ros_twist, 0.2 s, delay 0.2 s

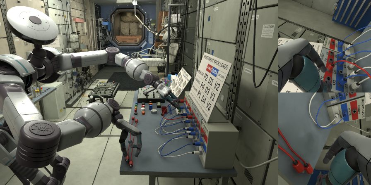R 662 -250 69, 2 -65 -76, 100 4 -1, 19, tips 21 31 153, 23 85 155, 9 55 93. L 921 65 195, 68 -19 -71, -15 91 -39, 14, tips 21 -33 153, 23 -82 155, 9 -54 92. Base. Camera 745 -1047 653, -5 95 -32, 100 5 -1

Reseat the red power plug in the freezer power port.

right_twist: {linear: {x: 0.000, y: 0.000, z: 0.000}, angular: {x: 0.00, y: 0.00, z: 0.00}}
right_gripper: {position: 0.018}
right_thumb: {thumb_x: 0.000, thumb_y: 0.000, thumb_z: 0.000}
right_index: {index_x: 0.000, index_y: 0.000, index_z: 0.000}
right_middle: {middle_x: 0.000, middle_y: 0.000, middle_z: 0.000}
left_twist: {linear: {x: 0.029, y: -0.018, z: -0.050}, angular: {x: 0.00, y: 0.00, z: -0.17}}
left_gripper: {position: 0.015}
left_thumb: {thumb_x: 0.000, thumb_y: 0.000, thumb_z: 0.000}
left_index: {index_x: 0.000, index_y: 0.000, index_z: 0.000}
left_middle: {middle_x: 0.000, middle_y: 0.000, middle_z: 0.000}
cmd_vel: {linear: {x: 0.000, y: 0.000}, angular: {z: 0.00}}
